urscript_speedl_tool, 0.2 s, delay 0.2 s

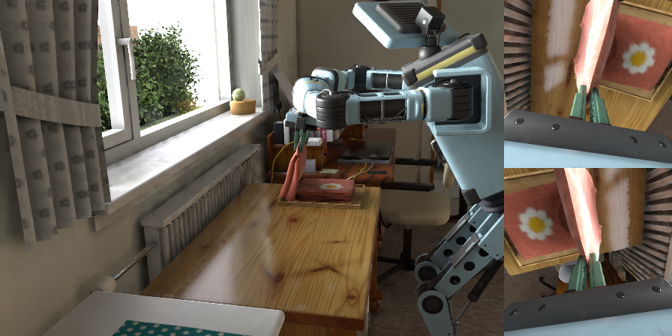R 180 386 1888, -16 99 3, -96 -17 23, 7. L 148 384 1759, -15 99 7, 96 16 -24, 8. Base. Camera 586, -1 25 97, 100 5 0

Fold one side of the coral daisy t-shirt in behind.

speedl(in_tool([0.002, -0.054, 0.030, -0.10, 0.01, 0.00]), a=5) # right
rq_move(244) # right
speedl(in_tool([0.003, 0.054, 0.029, 0.12, 0.00, 0.00]), a=5) # left
rq_move(241) # left
set_base([0.000, 0.000, 0.00])
